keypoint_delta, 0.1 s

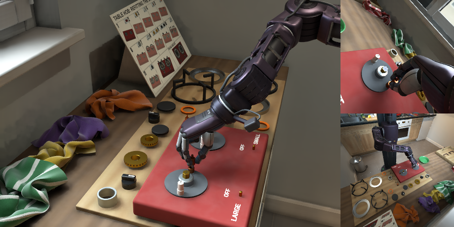R 50 490 674, -9 100 0, -99 -9 -5, 4, tips 13 30 104, 20 46 106, 5 46 104, -8 36 47, -18 35 43. Base. Camera 586, 0 49 87, 100 0 0

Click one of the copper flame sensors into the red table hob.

R500510500496500500505501500t502511496i498494498m500495498r500499500l500500500 B500500500
